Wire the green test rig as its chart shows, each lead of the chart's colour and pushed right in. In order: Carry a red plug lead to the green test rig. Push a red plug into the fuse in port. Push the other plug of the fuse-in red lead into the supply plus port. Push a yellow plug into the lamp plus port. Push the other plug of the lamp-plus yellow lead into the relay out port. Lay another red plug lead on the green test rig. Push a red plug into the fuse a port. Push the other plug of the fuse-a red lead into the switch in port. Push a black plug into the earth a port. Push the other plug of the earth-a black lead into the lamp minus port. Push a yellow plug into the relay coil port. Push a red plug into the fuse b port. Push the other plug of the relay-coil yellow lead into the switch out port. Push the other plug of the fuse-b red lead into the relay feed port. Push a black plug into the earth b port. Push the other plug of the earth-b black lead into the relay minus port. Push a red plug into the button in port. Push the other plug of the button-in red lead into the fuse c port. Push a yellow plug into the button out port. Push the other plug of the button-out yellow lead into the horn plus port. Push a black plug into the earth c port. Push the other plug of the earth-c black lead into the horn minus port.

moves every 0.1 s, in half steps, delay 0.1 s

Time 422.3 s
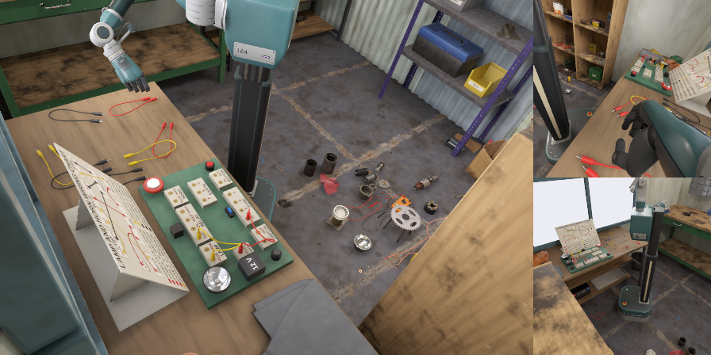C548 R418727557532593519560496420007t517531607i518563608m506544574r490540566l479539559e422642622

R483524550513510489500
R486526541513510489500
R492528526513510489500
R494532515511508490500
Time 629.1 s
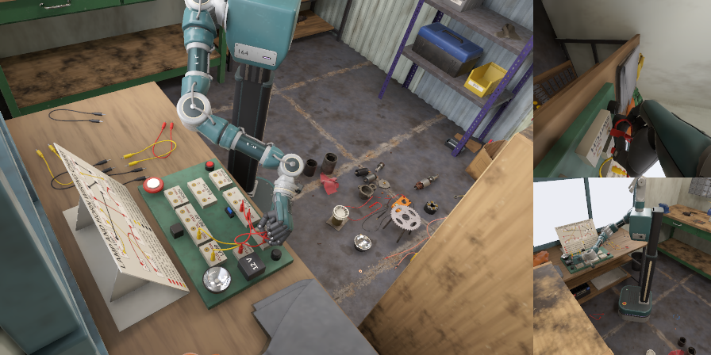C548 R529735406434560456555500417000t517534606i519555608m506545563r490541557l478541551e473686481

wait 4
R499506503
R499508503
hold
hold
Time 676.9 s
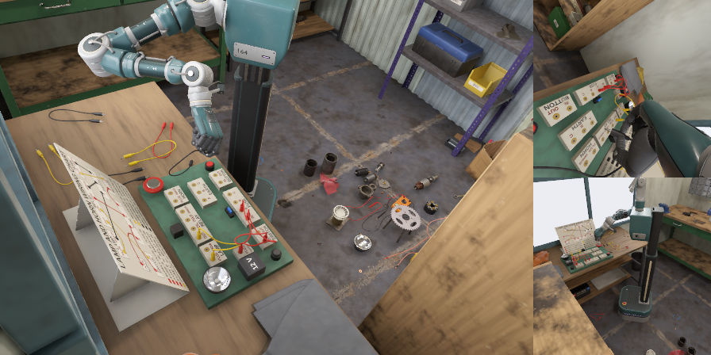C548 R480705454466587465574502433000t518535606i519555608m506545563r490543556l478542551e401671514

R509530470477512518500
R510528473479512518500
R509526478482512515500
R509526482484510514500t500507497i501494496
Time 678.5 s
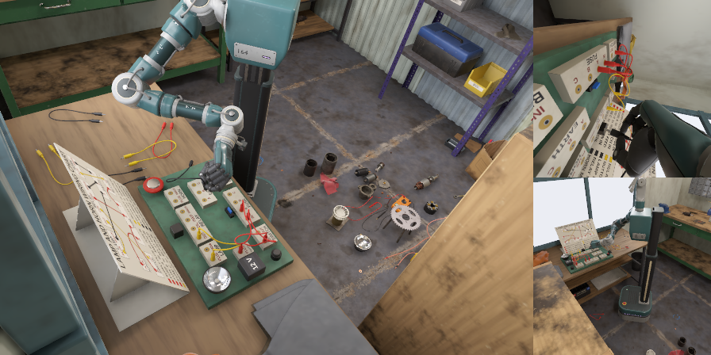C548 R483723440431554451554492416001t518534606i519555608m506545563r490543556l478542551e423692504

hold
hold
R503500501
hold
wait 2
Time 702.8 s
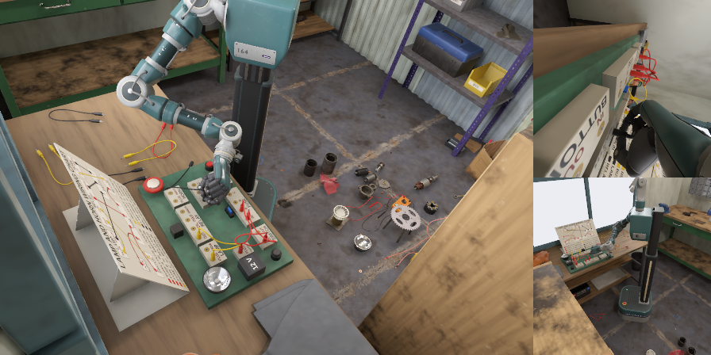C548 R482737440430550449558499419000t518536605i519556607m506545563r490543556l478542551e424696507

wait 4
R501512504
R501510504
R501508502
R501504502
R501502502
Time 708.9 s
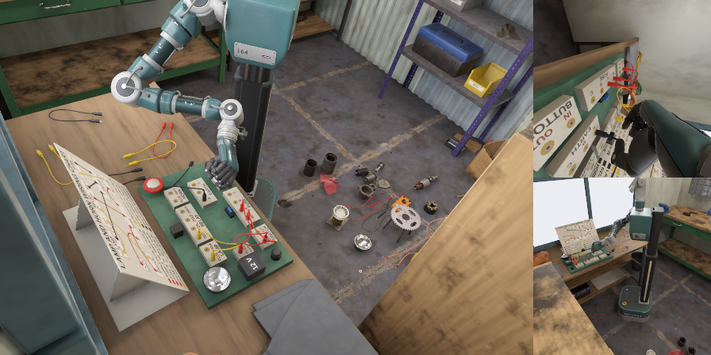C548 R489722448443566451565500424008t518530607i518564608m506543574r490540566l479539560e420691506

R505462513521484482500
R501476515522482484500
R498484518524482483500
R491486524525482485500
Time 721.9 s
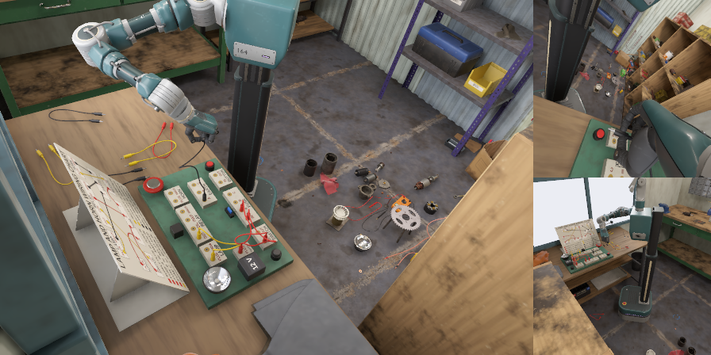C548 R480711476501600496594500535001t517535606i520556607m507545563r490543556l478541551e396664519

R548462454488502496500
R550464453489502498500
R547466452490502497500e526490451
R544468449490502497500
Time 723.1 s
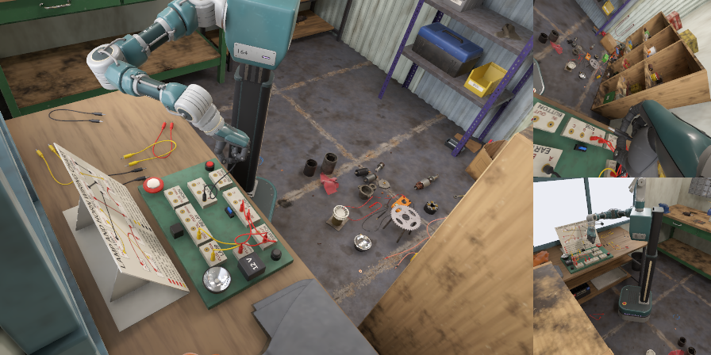C548 R505699441511594468595500532001t518535606i520556608m507545563r490543556l478541551e413665494

R529504431476500491500
R524506433476500491500e523510486
R514508436476500491500
R507510440477500493500
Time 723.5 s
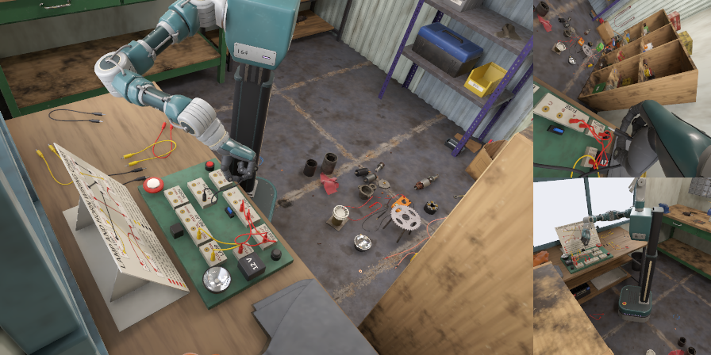C548 R510700424517586452595499532001t518535606i520556608m507545563r490543556l478541551e420668490

R495510449477500493500
R483508457477500493500
R470512455478498493500
R463522453480496492500
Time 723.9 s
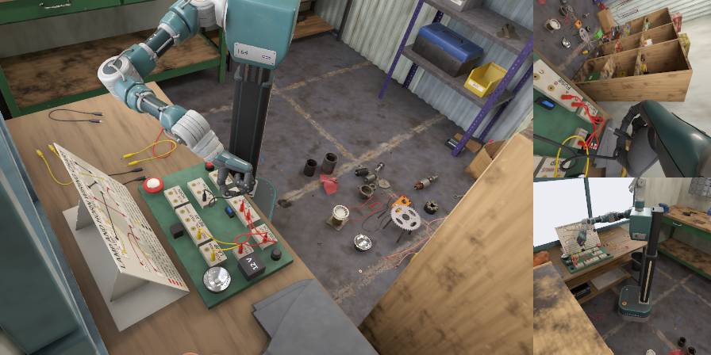C548 R507702414522576439594500533001t518535606i520556608m507545563r490543556l478541551e420672492

R459530448481496494500t501509495
R459538448481496494500
R464544451481496494500
R469550458481494494500
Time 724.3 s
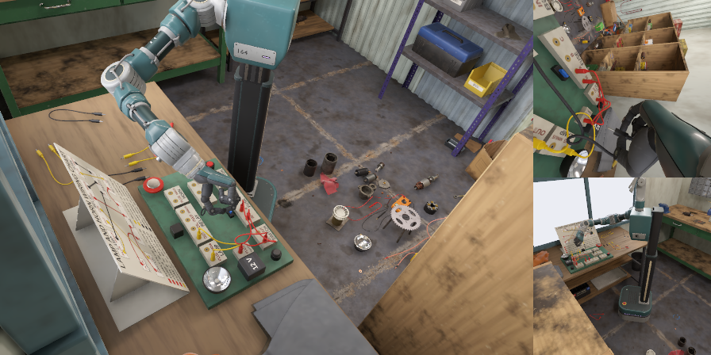C548 R499708404527568431593499536000t517536606i520556607m507545563r490543556l478541551e421677494

R474552467481496494500
R476552474485498493500
R483554482489500493500e520532508
R488554489492500494500
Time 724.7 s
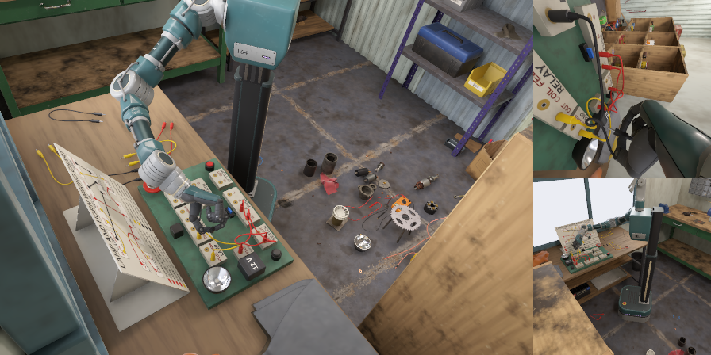C548 R494719397532558425592499538000t517536606i520556607m507545563r490543556l478541551e425685496

R492546496494500496500
R496530499
R498514501
hold
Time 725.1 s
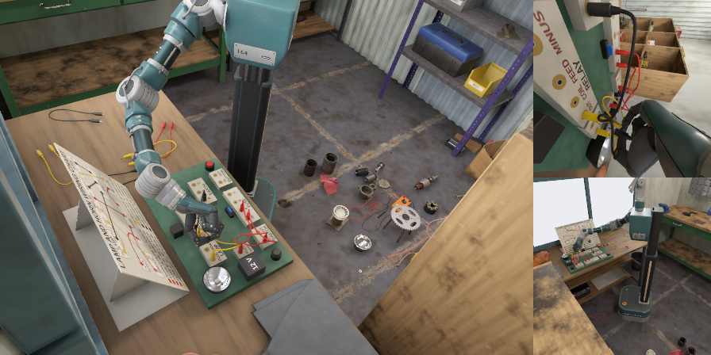C548 R492727395533555423592497538000t517536606i520556607m507545563r490543556l478541551e428690497

R503500501
hold
hold
hold
hold
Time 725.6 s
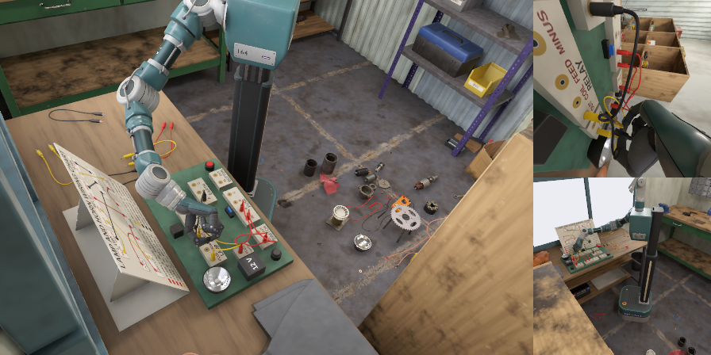C548 R492727395533555423592497538000t517536606i520556607m507545563r490543556l478541551e429691497

hold
hold
hold
hold
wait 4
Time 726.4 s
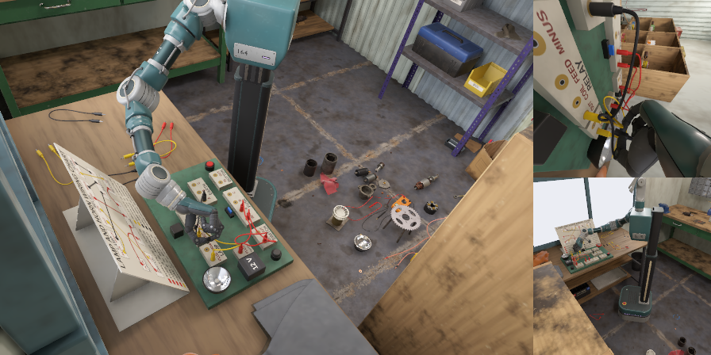C548 R492727395533555423592497538000t517536606i520556607m507545563r490543556l478541551e429691497

hold
hold
hold
hold
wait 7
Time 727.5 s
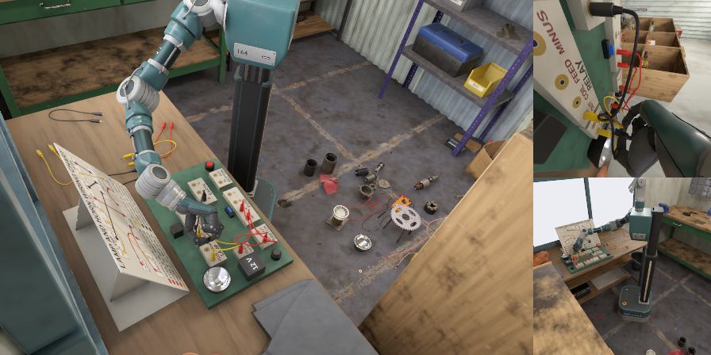C548 R492727395533555423592497538000t517536606i520556607m507545563r490543556l478541551e429691497

hold
hold
hold
hold
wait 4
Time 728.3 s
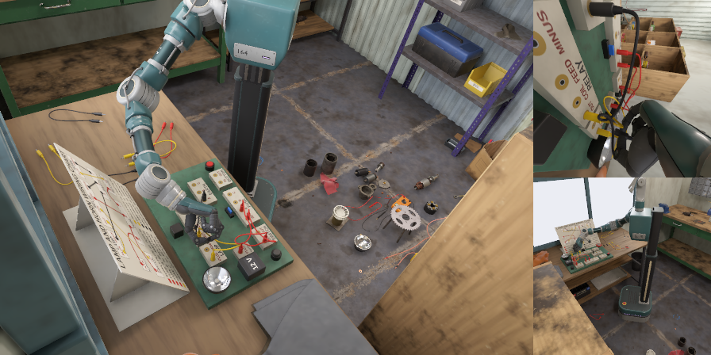C548 R492727395533555423592497538000t517536605i520556607m507545563r490543556l478541551e429691497

hold
hold
hold
hold
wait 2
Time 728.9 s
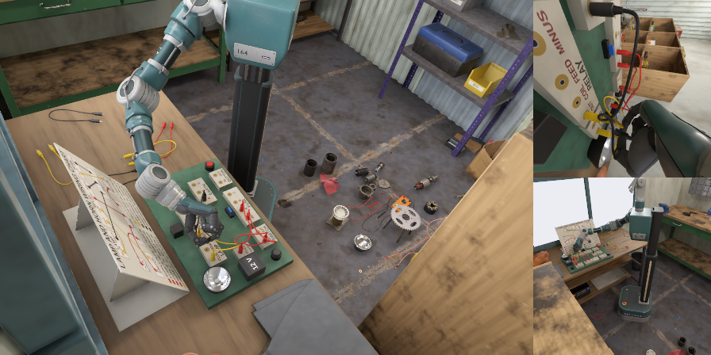C548 R492727395533555423592497538000t517536605i520556607m507545563r490543556l478541551e429691497

hold
hold
hold
hold
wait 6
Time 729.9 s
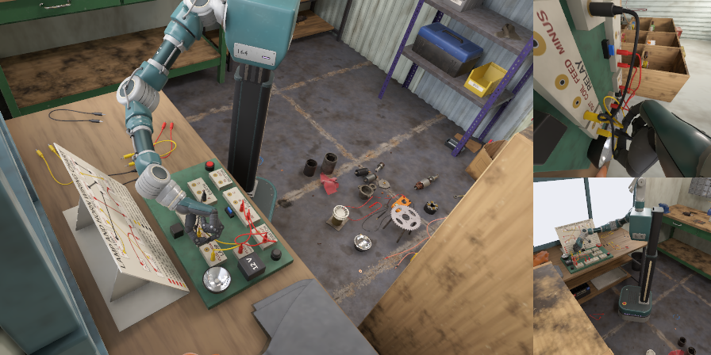C548 R492727395533555423592497538000t517536605i520556608m507545563r490543556l478541551e429691497

hold
hold
hold
hold
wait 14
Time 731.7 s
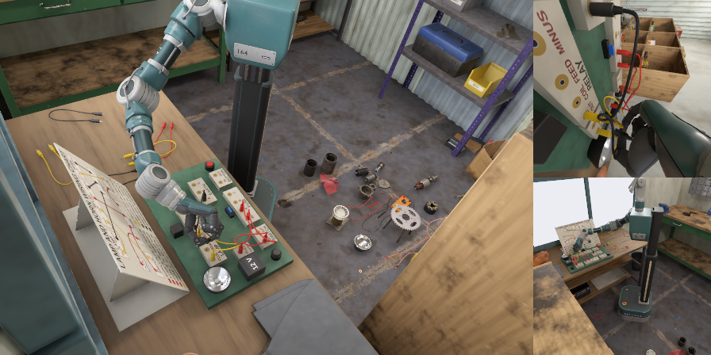C548 R492727395533555423592497538000t517536605i520556608m507545563r490543556l478541551e429691497

hold
hold
hold
hold
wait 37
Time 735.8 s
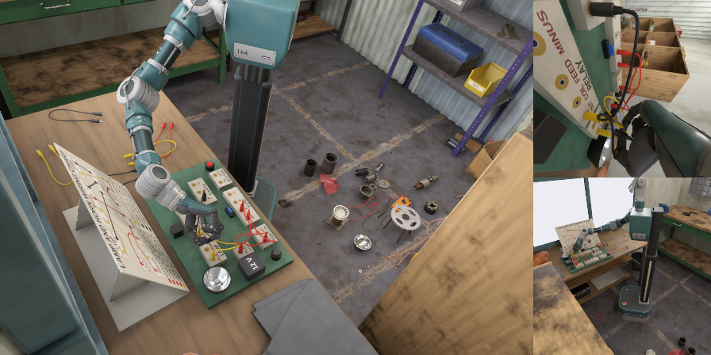C548 R492727395533555423592497538000t517536605i520557608m507545563r490543556l478541551e429691497

hold
hold
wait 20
R503506501496498499500
R503514501493498498500
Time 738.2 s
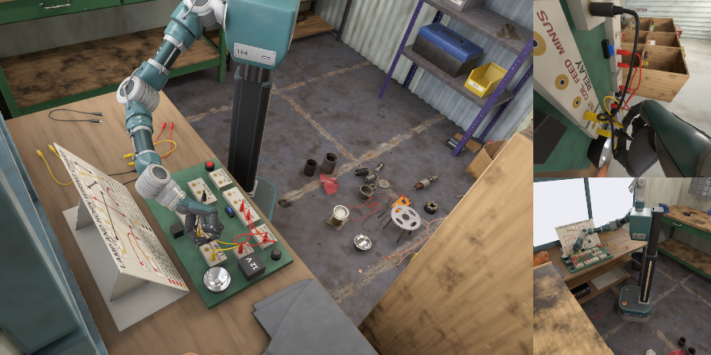C548 R492727395533555423592497538000t517536605i520557608m507545563r490543556l478541551e429691497

R501518504490498497500
R501516502490498497500
R500518500491498499500
R504516499493498498500
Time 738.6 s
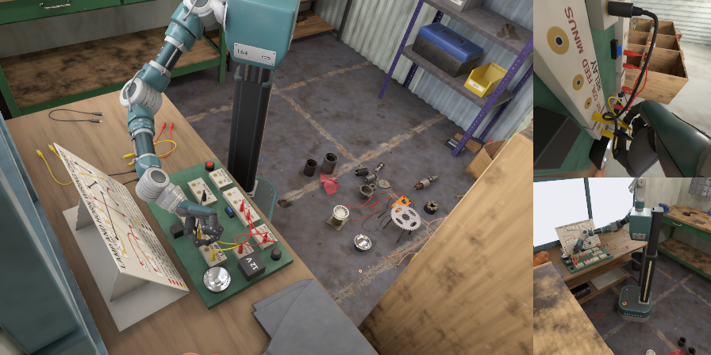C548 R492730395536550421592498540000t517536605i520557608m507545563r490543556l478541551e431694499

R504510501496498499500
hold
hold
hold
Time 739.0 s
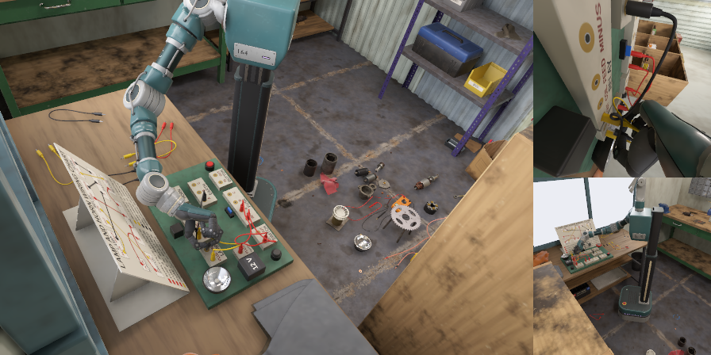C548 R492733395537547420591499541000t518536605i520557608m507545563r490543556l478541551e433695499

hold
hold
hold
hold
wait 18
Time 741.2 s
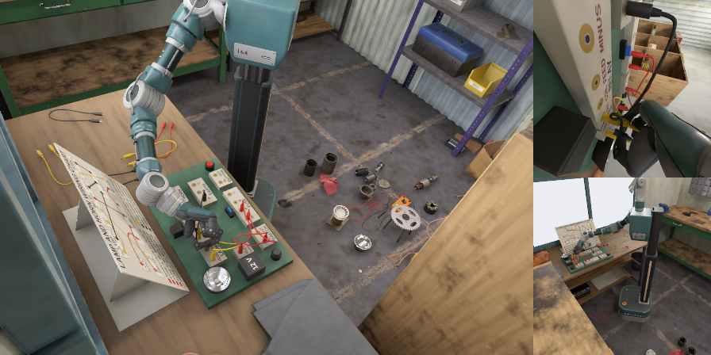C548 R492733395537547420591499541000t518536605i520557608m507545563r490543556l478541551e432695499

hold
hold
hold
hold
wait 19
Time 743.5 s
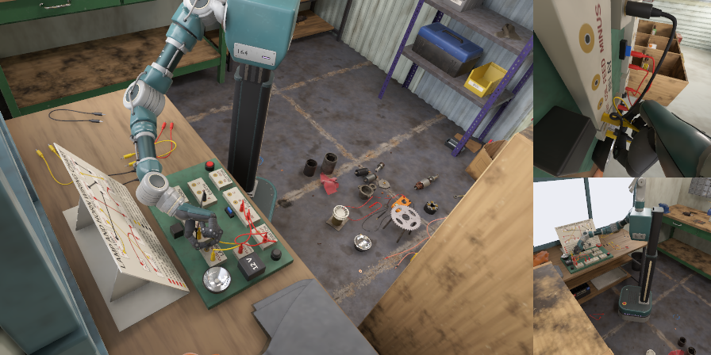C548 R492733395537547420591499541000t518536605i520557608m507545563r490543556l478541551e432695499

hold
R503500501
R503502501
R501502502
R501502502
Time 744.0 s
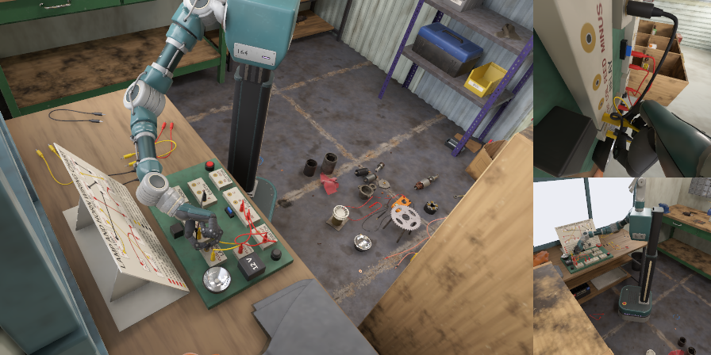C548 R492733395537547420591499541000t518536605i520557608m507545563r490543556l478541551e433695499

hold
hold
R503500501
R504502501
hold
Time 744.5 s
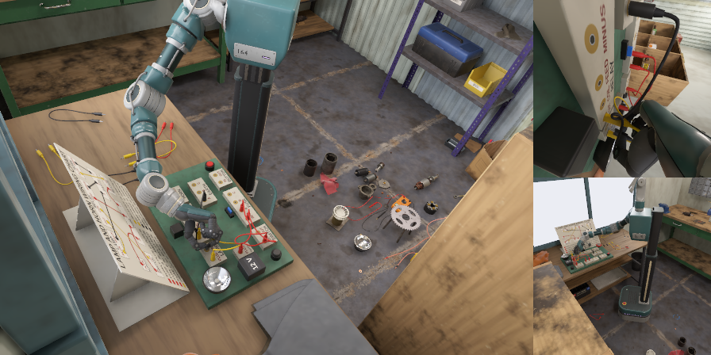C548 R492734395537547420591499541000t518536605i520557608m507545563r490543556l478541551e433695499

R503502503
hold
R503502503
R503502501
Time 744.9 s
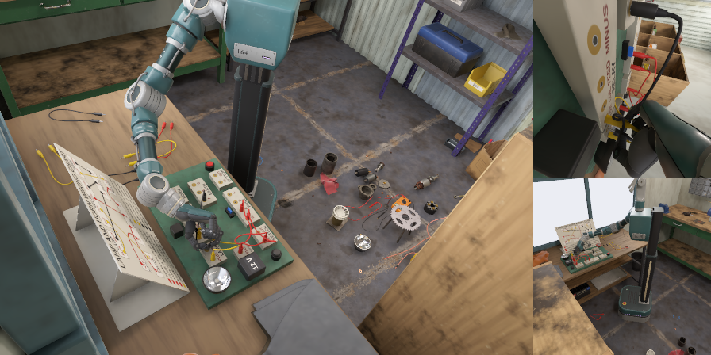C548 R492734395537547420591499541000t518536605i520557608m507545563r490543556l478541551e433696499

hold
hold
R503502501
hold
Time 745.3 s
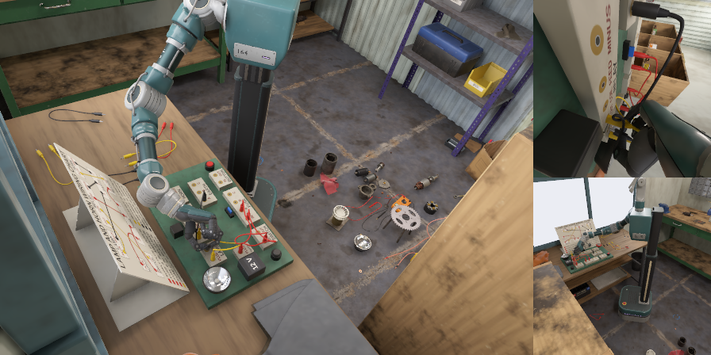C548 R492735395537547420591499541000t517536605i520557608m507545563r490543556l478541551e433696499

R503502503
R503498503
hold
hold
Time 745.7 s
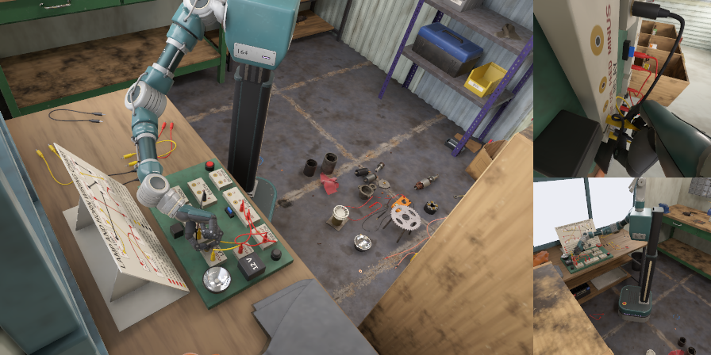C548 R492735395537547420591499541000t517536605i520557608m507545563r490543556l478541551e433696499

hold
hold
hold
R503500501
hold
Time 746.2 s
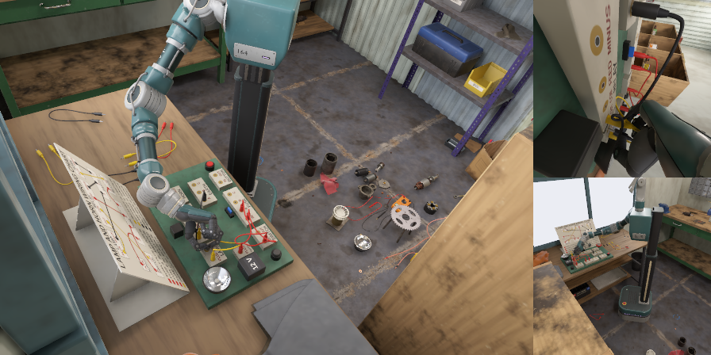C548 R492735395537547420591499541000t517536605i520557608m507545563r490543556l478541551e433696499

R501500504
R500500506
hold
R500502506
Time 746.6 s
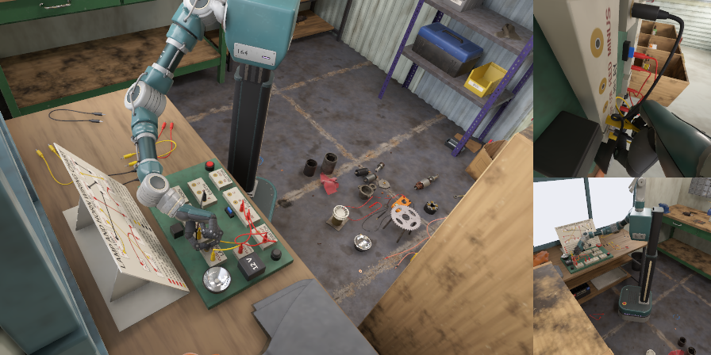C548 R492735395537547420591499541000t517536605i520557608m507545563r490543556l478541551e433696500

R500502506
R500502506
R499502504
R499502504
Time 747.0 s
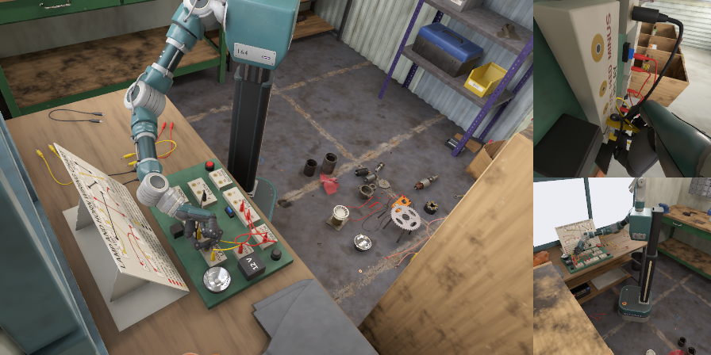C548 R492735396537547420591499541000t517536605i520557608m507545563r490543556l478541551e433696500

R498504507
hold
hold
hold
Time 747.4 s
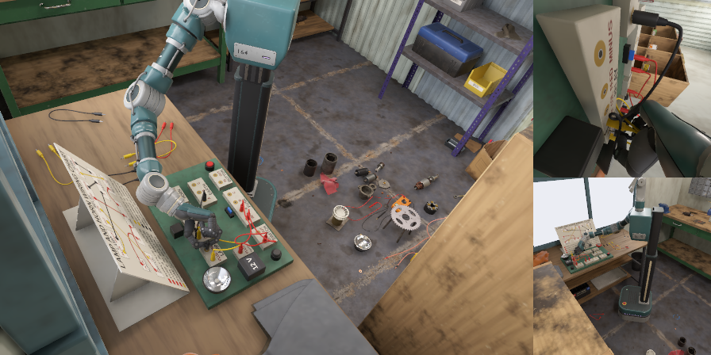C548 R492735397537547420591499541000t517536605i520557608m507546563r490543556l478541551e432696501

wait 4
R501504504
R502504506
hold
hold
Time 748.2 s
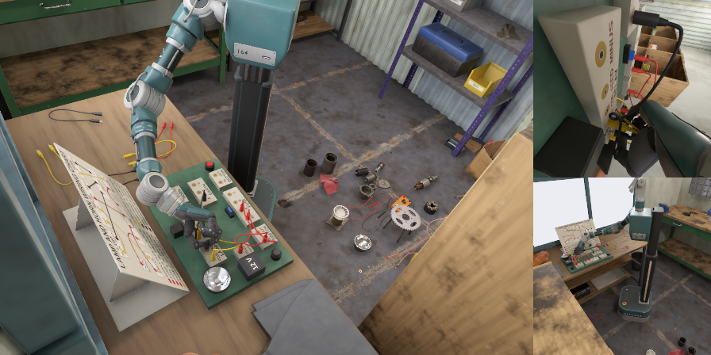C548 R492735397537547420591499541000t517536605i520557608m507546563r490543556l478541551e432697501

hold
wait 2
R501506504
R501506502
hold
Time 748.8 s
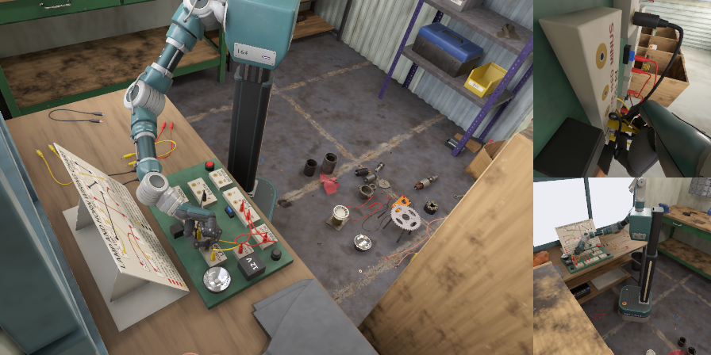C548 R492735397537547420591499541000t517536605i520557608m507546563r490543556l478541551e432697501

hold
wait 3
R501506504
hold
hold
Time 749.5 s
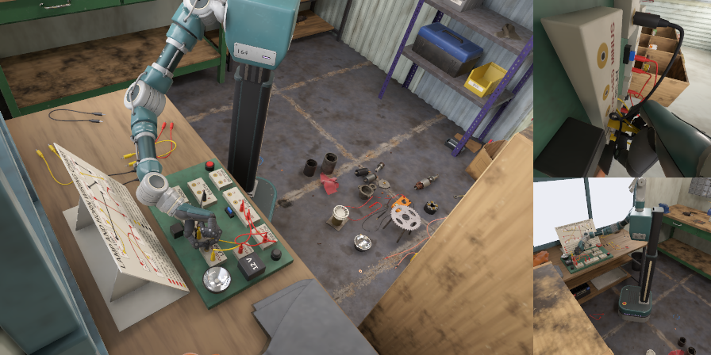C548 R492735397537547420591499541000t517536605i520556608m507546563r490543556l478541551e432697501

hold
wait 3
R503508503t502512494i501487492
R503510503t503513494
Ri501486492
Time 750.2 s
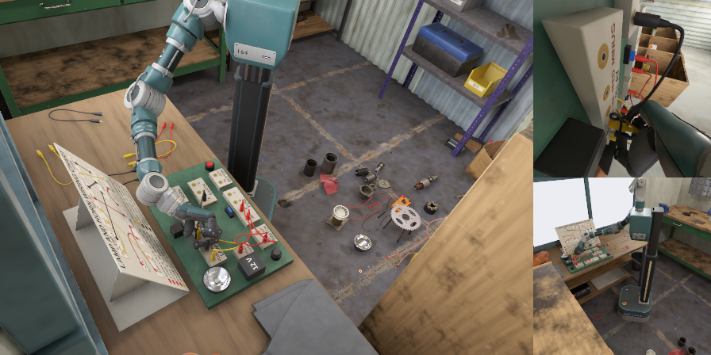C548 R492736397537547420591499541000t516536605i520556608m507546563r490543556l478541551e433697501

hold
hold
hold
hold
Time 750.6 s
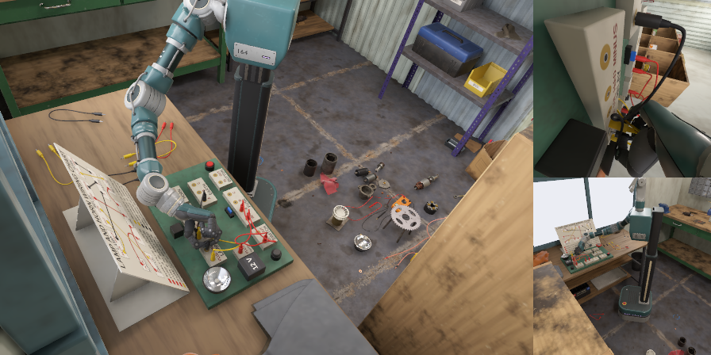C548 R492736397537547420591499541000t515536605i520556609m507546563r490543556l478541551e433697501

R501508502
R501510502
hold
hold
R501510504
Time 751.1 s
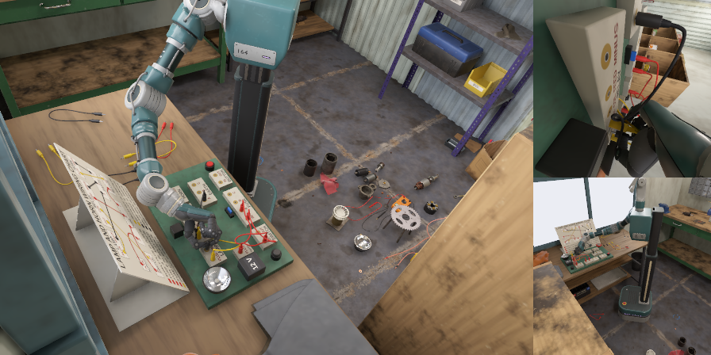C548 R492736397537547420591499541000t515536605i520556609m507546563r490543556l478541551e433697501

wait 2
R501512504
R501514504
hold
R501512504
